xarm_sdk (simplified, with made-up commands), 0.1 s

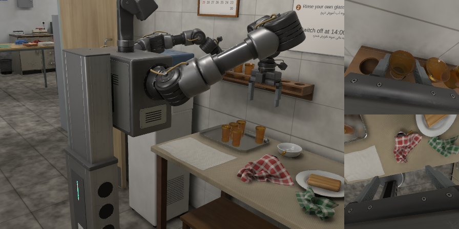R 479 -326 337, 0 0 -100, 0 -100 0, 110. L 870 198 380, 85 -1 -52, -1 -100 0, 53. Base. Camera -636 -1086 689, 61 73 -31, 77 -64 2
right.set_servo_cartesian([479.1, -326.0, 337.0, 180.0, 0.0, 0.0])
right.set_gripper_position(850)
left.set_servo_cartesian([870.5, 197.6, 379.8, -179.9, -58.4, -0.5])
left.set_gripper_position(410)
base.move(0.0, 0.0, 0.0)

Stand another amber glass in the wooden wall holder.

right.set_servo_cartesian([479.2, -326.1, 337.1, 180.0, 0.0, 0.0])
left.set_servo_cartesian([870.5, 197.5, 379.7, -179.9, -58.4, -0.5])
left.set_gripper_position(526)
